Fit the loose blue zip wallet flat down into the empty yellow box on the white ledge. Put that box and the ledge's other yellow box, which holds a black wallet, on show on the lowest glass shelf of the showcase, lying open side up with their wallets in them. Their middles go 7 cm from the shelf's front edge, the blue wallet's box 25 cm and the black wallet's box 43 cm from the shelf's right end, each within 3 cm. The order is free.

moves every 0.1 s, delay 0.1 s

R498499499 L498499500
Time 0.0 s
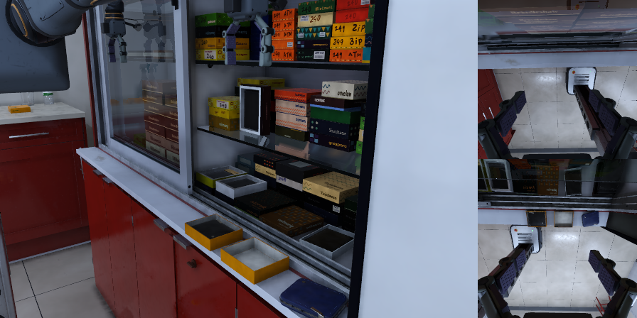C516 R499508454500600500558500419106e444472398 L385510616500600500558500419106e311430590

R500501499500501499500
R507510498500506498500
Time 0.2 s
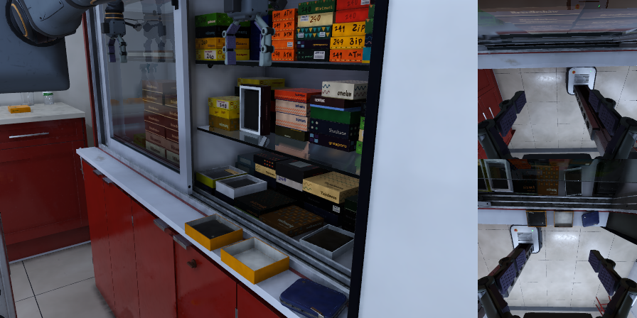C516 R499508454500600500558500419106e444472398 L385510616500600500558500419106e311430590

R520526497500515496500
R536546493500525492500
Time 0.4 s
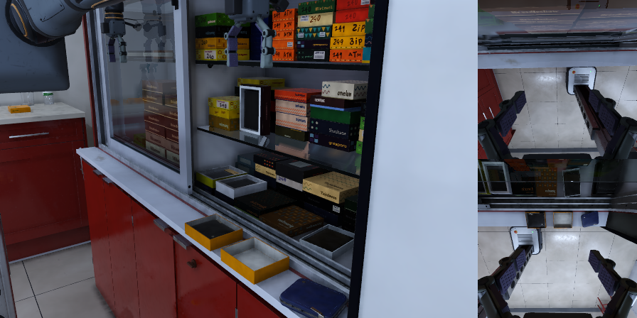C516 R501510454501600500555499416106e445473398 L384510616500600500558500419106e311430590

R549566486500535488500
R555584475499543484500
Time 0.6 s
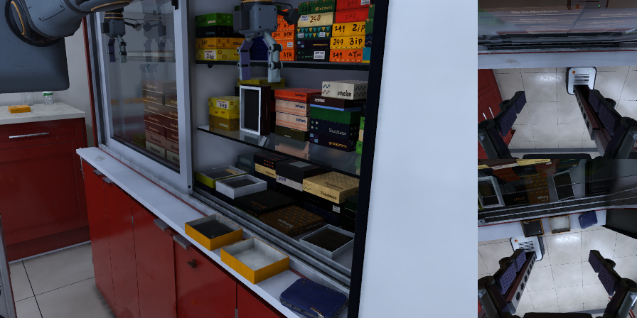C516 R508518453505600499540497409106e445474398 L384510616500600500558500419106e311430590

R555599462498547481500
R547610448497548479500
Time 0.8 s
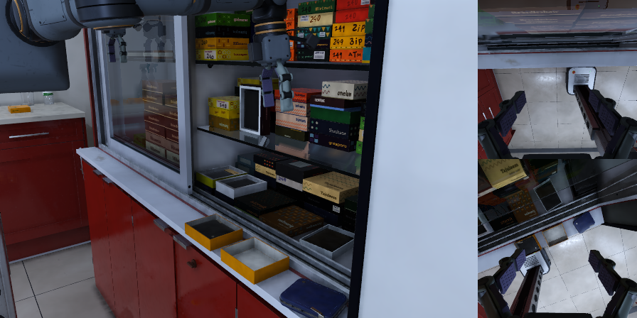C516 R518534448513599496514494401106e447481399 L385510616500600500558500419106e310430590

R533613437497545477500
R516611428496541476500
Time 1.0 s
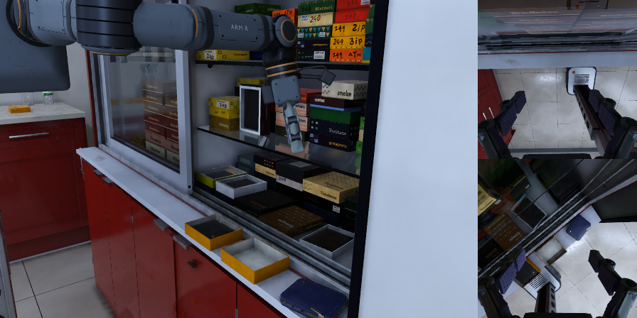C516 R526554439522597488484492402106e447490399 L385510616500600500558500419106e310430590

R500601426495534477500
R487587430496526480500 L498500500
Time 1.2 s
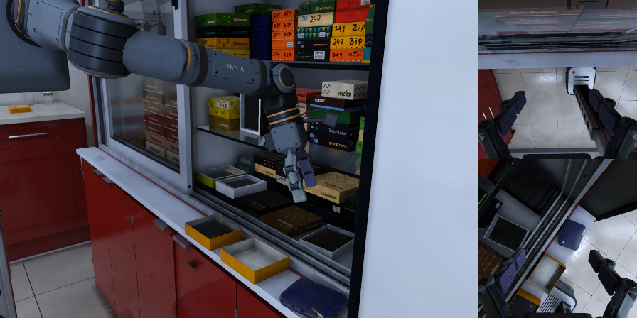C516 R529573426531593479460493409106e444498399 L385510616500600500558500419106e310430590

R479569439497519484500
R477551452497512488500
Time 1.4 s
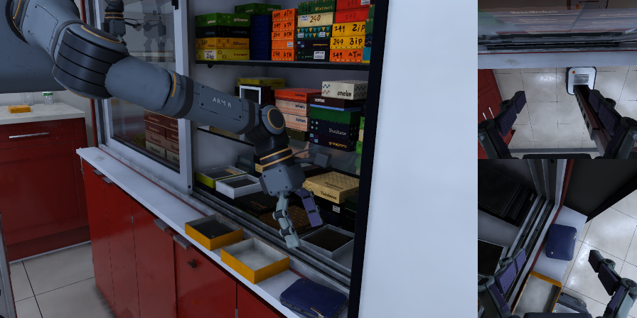C516 R527589414538588472446496416106e439505397 L385510616500600500558500419106e310430590

R482531469498507492500
R489515485
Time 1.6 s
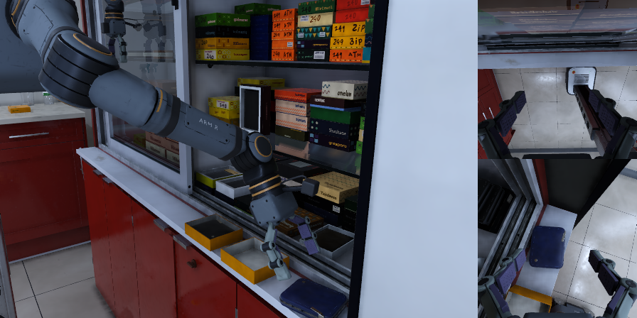C516 R523597406541585468440499420106e435508396 L385510616500600500558500419106e311430590

hold
R498500499
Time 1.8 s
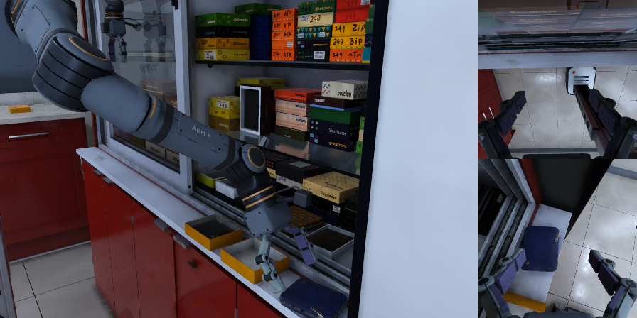C516 R521600404543584467439500421106e433509395 L385510616500600500558500419106e311429590

hold
hold
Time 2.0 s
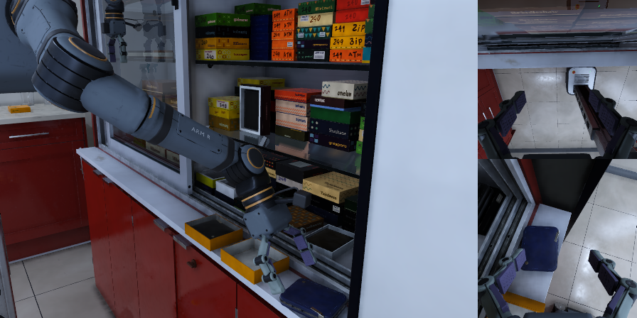C516 R521600404543584467438500421106e433510395 L385510616500600500558500419106e311429590

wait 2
R498498500
R498497500
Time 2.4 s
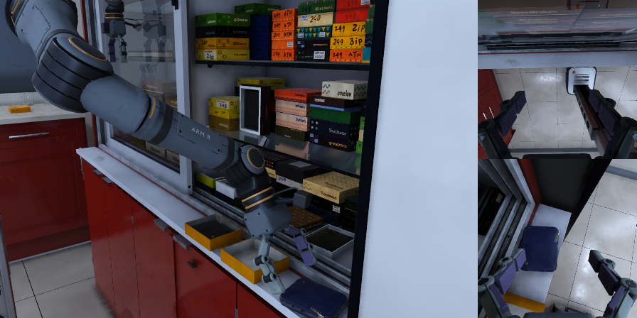C516 R521600404543584466438500421106e433510395 L385510616500600500558500419106e311429590

hold
hold
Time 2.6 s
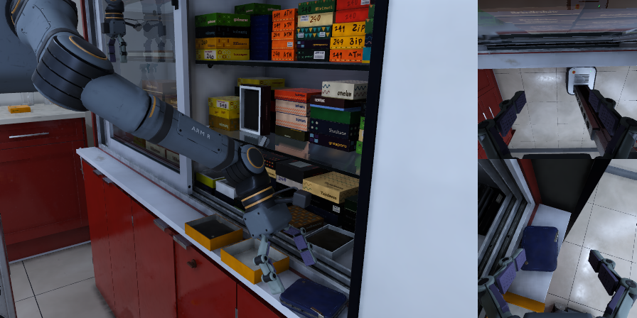C516 R521600404543584466438500421106e433509395 L385510616500600500558500419106e311429590

R498498500
hold
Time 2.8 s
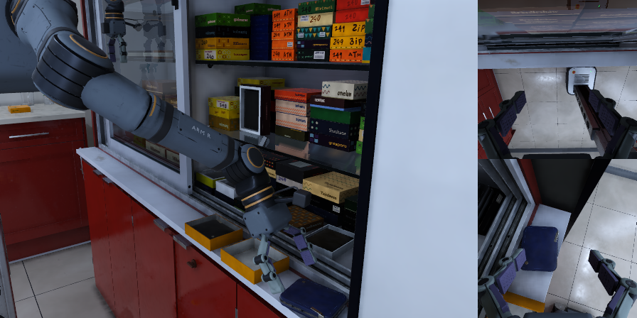C516 R521600404543584466438500421106e434509395 L385510616500600500558500419106e311429590

hold
R504505496500501499500
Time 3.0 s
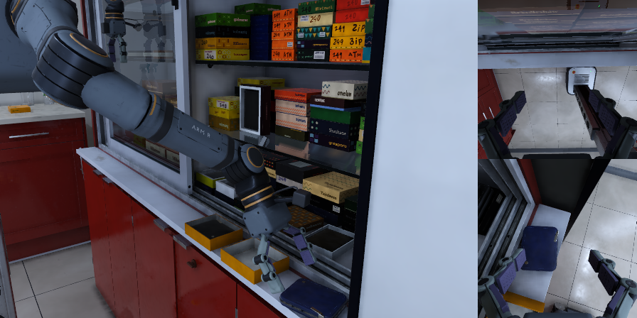C516 R521600404543584466438500421106e434508395 L385510616500600500558500419106e311429590

R509513492500502499500
R512521489500503499500
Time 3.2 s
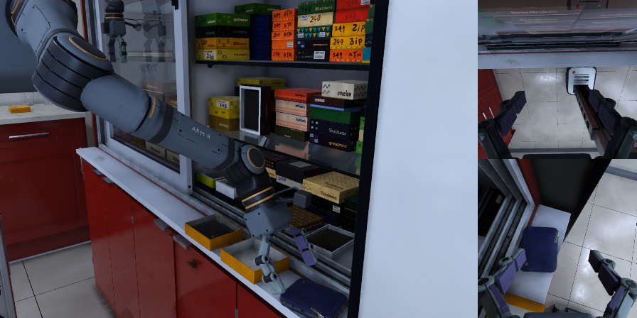C516 R522600403543584466438500422106e433509395 L385510616500600500558500419106e311429590

R512525490500503500500
R508524494
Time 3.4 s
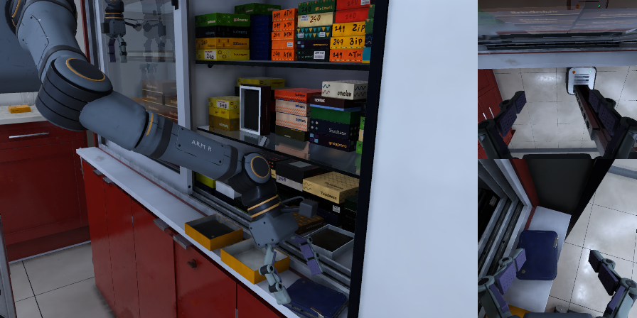C516 R524604401542584466436500423106e432517398 L385510616500600500558500419106e311429590

R503521498
R500513500
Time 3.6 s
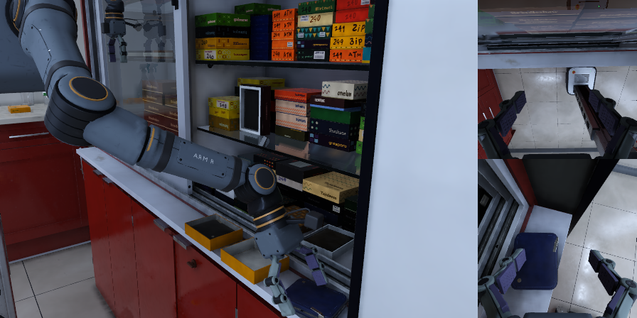C516 R526609400541584465436500423106e431524403 L385510616500600500558500419106e311429590

R498507499500500499500
R494502495
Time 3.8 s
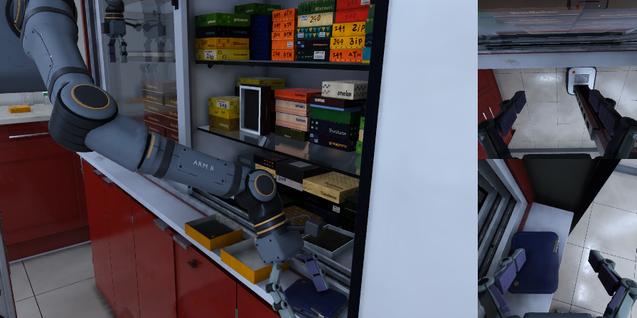C516 R526611400542584465436500423106e431527405 L385510616500600500558500419106e311429590

R489501492
R490499492
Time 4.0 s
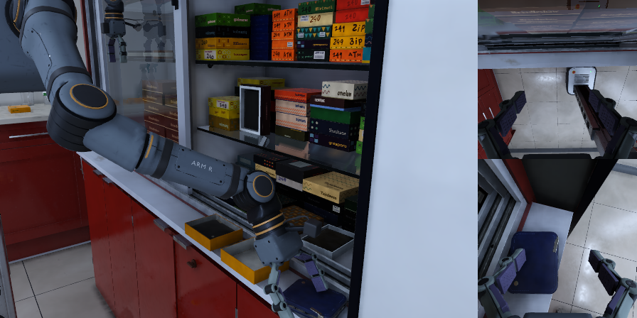C516 R525611399542584465436501424106e431527405 L384510616500600500558500419106e311429590

R495497496
R498489501
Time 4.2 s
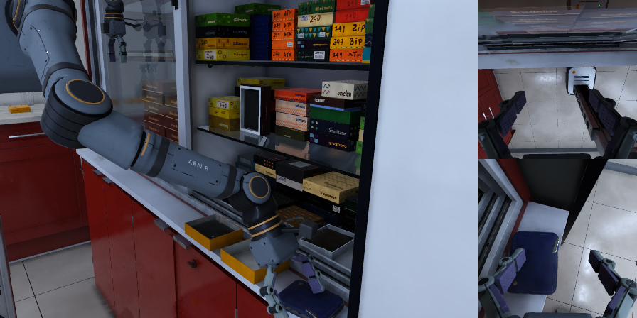C516 R524611398542584466436501423106e430525403 L384510616500600500558500419106e311429590

R499482509
R498481523
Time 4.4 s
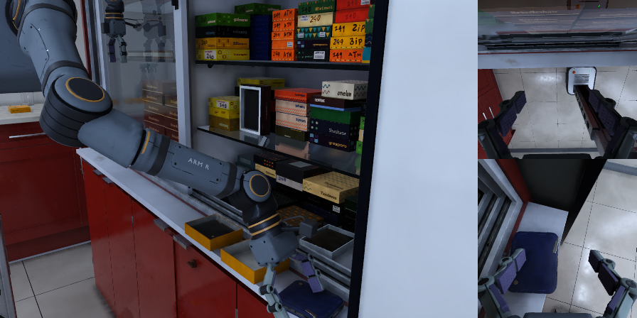C516 R524610398542584465436501424106e430524402 L385510616500600500558500419106e311429590

R497487535
R498492537
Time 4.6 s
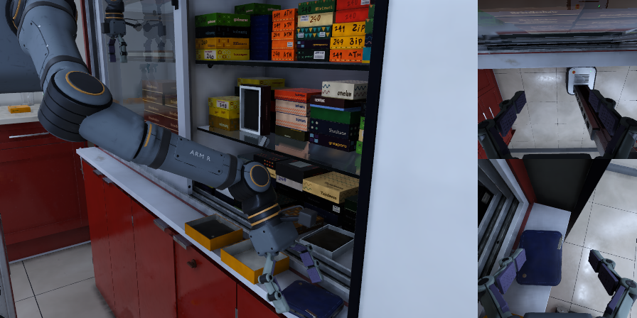C516 R523607402542584465436500423106e430522400 L385510616500600500558500419106e311429590

R498495530
R498497518
